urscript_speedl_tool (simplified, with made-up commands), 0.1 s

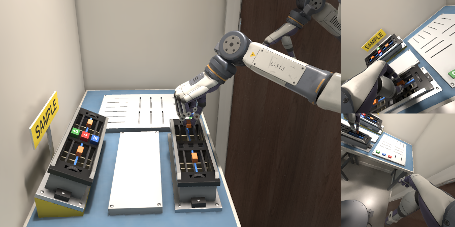R 361 332 1070, 9 98 -18, -97 13 20, 96, tips 15 -12 123, 21 106 124, 4 106 125, -13 107 122, -28 104 102. L 49 390 762, -2 100 0, 100 2 7, 1, tips 15 -35 124, 16 -56 126, 7 -45 62, -10 -43 55, -22 -42 51. Base. Camera 470, 0 44 90, 100 -1 0

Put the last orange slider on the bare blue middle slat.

right: speedl(in_tool([0.000, 0.000, 0.000, 0.00, 0.00, 0.00]), a=5)
right: rq_move(0)
right: set_thumb([0.000, 0.000, 0.000])
right: set_index([0.000, 0.000, 0.000])
right: set_middle([0.000, 0.000, 0.000])
right: set_ring([0.000, 0.000, 0.000])
right: set_little([0.000, 0.000, 0.000])
left: speedl(in_tool([-0.002, 0.001, 0.005, 0.00, 0.00, 0.00]), a=5)
left: rq_move(255)
left: set_thumb([0.000, 0.000, 0.000])
left: set_index([0.000, 0.000, 0.000])
left: set_middle([0.000, 0.000, 0.000])
left: set_ring([0.000, 0.000, 0.000])
left: set_little([0.000, 0.000, 0.000])
set_base([0.000, 0.000, 0.00])
